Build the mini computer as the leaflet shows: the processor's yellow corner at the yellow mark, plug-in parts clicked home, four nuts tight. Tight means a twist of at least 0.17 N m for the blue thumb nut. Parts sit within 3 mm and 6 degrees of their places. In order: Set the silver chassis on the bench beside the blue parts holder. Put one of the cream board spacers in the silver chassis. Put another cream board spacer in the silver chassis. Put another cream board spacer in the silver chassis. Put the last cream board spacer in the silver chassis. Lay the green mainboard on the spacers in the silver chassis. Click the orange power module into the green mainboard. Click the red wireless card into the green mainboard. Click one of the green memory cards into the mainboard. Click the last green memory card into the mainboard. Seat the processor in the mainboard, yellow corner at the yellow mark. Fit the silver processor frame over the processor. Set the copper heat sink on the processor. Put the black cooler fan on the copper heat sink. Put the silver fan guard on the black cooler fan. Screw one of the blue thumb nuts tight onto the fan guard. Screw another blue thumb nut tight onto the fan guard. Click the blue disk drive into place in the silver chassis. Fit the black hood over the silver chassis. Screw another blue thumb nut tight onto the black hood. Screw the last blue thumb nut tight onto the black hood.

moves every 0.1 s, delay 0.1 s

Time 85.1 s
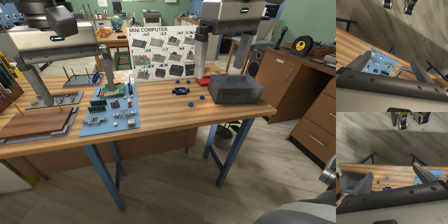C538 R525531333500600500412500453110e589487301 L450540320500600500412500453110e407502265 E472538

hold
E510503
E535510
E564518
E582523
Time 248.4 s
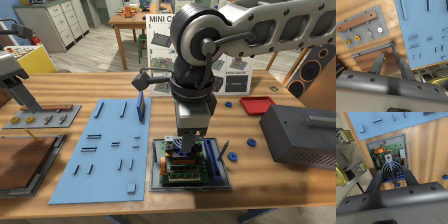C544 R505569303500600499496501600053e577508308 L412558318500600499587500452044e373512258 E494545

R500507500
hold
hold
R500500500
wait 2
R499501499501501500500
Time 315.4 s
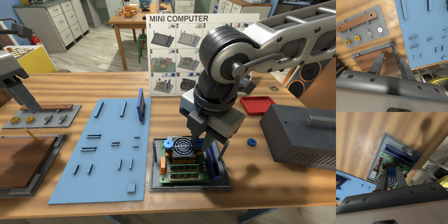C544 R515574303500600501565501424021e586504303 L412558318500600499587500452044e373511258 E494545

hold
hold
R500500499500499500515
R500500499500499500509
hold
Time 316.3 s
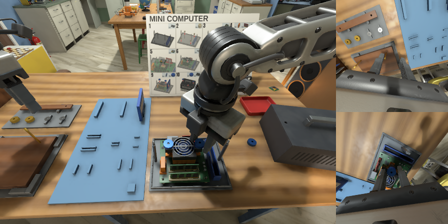C544 R515574302500600501568500426030e586505303 L412558318500600499587500452044e373511258 E494545

R500500500500448500500
R500500500500447500500
R500500500500447500500
R500499500500447500500
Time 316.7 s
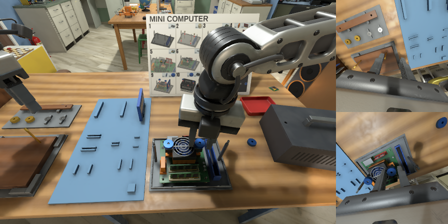C544 R515574303500600501600500491030e587507304 L412558318500600500587500452044e373511258 E494545

R500500500500447500500e501504501
R500500500500448500500
R500500500500448500500
R500500500500447500500
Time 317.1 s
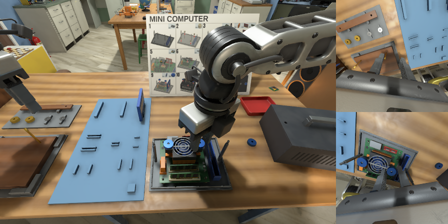C544 R515574303500600500578500563030e587510304 L412558318500600499587500452044e373511258 E494545

R500500500500447500500
R500500500500447500500e501504501
R500500500500447500500
R500500500500447500500
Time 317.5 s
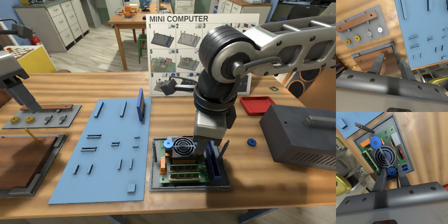C544 R515574303499600500511500599030e587513305 L412558318500600499587500452044e373511258 E494545

R500500500500448500500
R500500500500448500500e501505501
R500500500500447500500
R500500500500447500500
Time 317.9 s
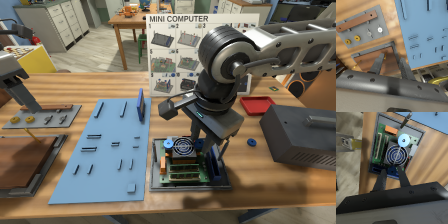C544 R515574302500600500438500579030e587516306 L412558318500600499587500452044e373512258 E494545

R500500500499447500500e500503501
R500500500500447500500
R500500501500447500500
R500500500500448500500
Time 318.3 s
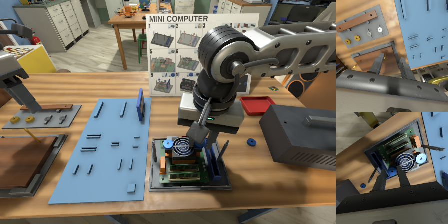C544 R515574302500600499401500512030e587518306 L412558318500600500587500452044e373512258 E494545

R500500500500448500500e499504501
R500500500500447500500
R501500500500447500500
R501500500500447500500e500504500
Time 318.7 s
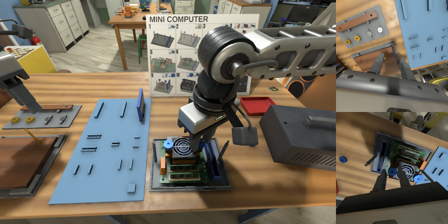C544 R515574303500600500421500439030e587520306 L412558318500600499587500452044e373512258 E494545

R500500500500447500500
R500500500500459500500
R500500500500480500500
hold
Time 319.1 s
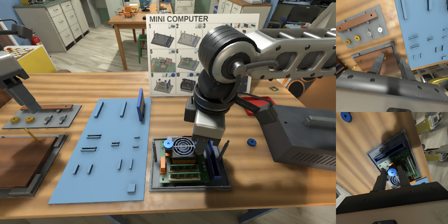C544 R515574303501600500480500402030e587522307 L412558318500600499587500452044e373512258 E494545

hold
R500500500500500500470
hold
hold
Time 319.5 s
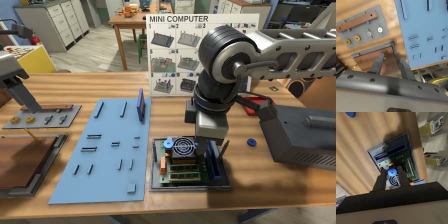C544 R515574302501600500485500401022e587522307 L412558318500600499587500452044e373511258 E494545

hold
R500500501500513500500
R500500501500535500500e499493499
R500500501500551500500
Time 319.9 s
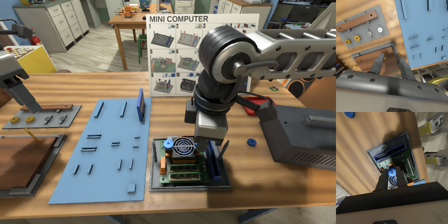C544 R515574302501600500478500402021e587522307 L412558318500600499587500452044e373511258 E494545

R500500501500557500500
R500500501500558500500
R500500501500557500500
R501500502500557500500e501493498
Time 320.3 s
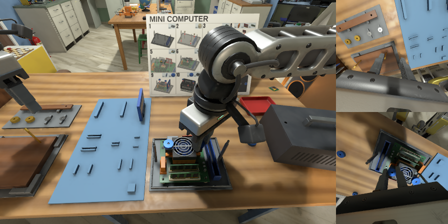C544 R515574302500600499416500446021e587520306 L412558318500600500587500452044e373511258 E494545

R501500502500558499500
R501500502500558499500
R502500502500558499500
R502500502500558499500e501492498
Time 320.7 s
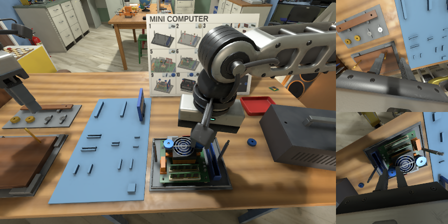C544 R515574302500600499403500526021e587518306 L412558318500600500587500452044e374511258 E494545

R502501502500558499500
R502501502500558499500
R502500501500558499500
R503500501500558499500e499492498
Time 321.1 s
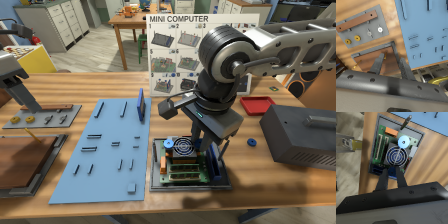C544 R515574303499600499455500589021e587515306 L412558318500600500587500452044e374511258 E494545

R503500500500557499500
R503500500500557499500
R503500499500558499500e500491498
R503500499499558499500
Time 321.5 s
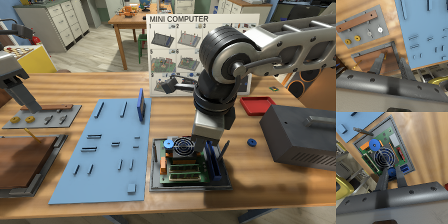C544 R515574303498600501536500593021e587513305 L412558318500600499587500452044e374511258 E494545

R503500499499557499500
R503500499499557499500e499492498
R502500499499558500500
R502500498499558500500
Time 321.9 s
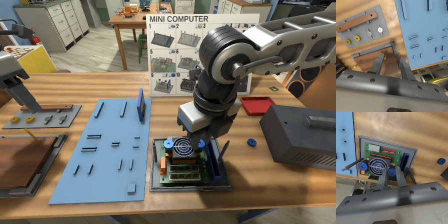C544 R515574303499600501593500536021e587510304 L412558318500600499587500452044e374512258 E494545

R502500498499557500500e498490497
R501500498499557500500
R501500499499558500500
R501500499499545500500
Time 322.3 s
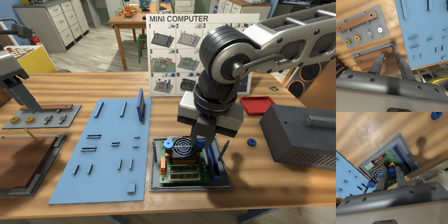C544 R515574303500600501589501455021e586506303 L412558318500600499587500452044e373511258 E494545

R501500499500523500500
hold
hold
hold
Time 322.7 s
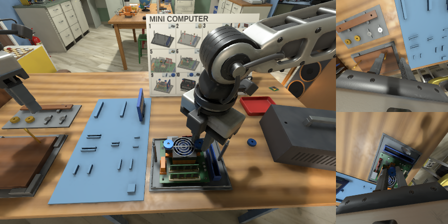C544 R515574303500600501563501422021e586505303 L412558318500600499587500452044e373511258 E494545

R500500499500500500515
R500500499500500500509
hold
hold
